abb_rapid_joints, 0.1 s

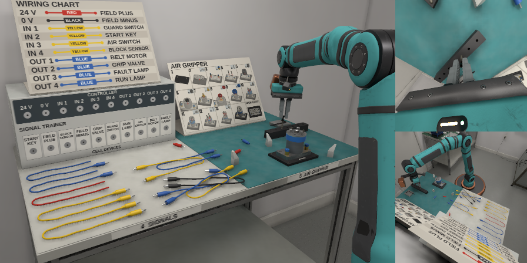R joints 5 13 89 0 77 9, 784 -62 89, 0 0 -100, 24 97 0, 9. Base. Camera -397 497 485, 92 -17 -35, -17 -98 2
MoveAbsJ [4.9,12.9,89.5,0.1,77.2,8.9], vmax, fine, tool0;
g_MoveTo 8.8;
Set_base [0.0,0.0,0.0];

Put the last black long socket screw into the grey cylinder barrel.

MoveAbsJ [4.9,12.6,87.4,0.1,79.5,9.0], vmax, fine, tool0;
g_MoveTo 0.0;
Set_base [0.0,-0.1,0.0];
